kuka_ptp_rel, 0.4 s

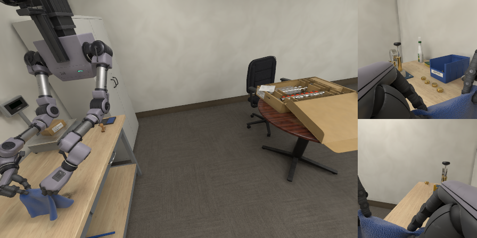R joints 30 -8 61 42 -42 -16, 677 -52 332, 18 63 -75, 96 7 29, 1, tips 15 30 124, 21 49 125, 5 45 62, -12 43 55, -28 40 51. L joints 31 -6 59 45 -45 -20, 677 60 332, 14 -62 -77, -95 14 -29, 0, tips 14 -33 125, 21 -49 125, 5 -45 63, -12 -43 55, -28 -40 51. Torso joints 719. Base. Camera 1041 745 900, -83 -9 -55, -2 99 -13

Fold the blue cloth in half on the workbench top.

R: GRIP(0.0)
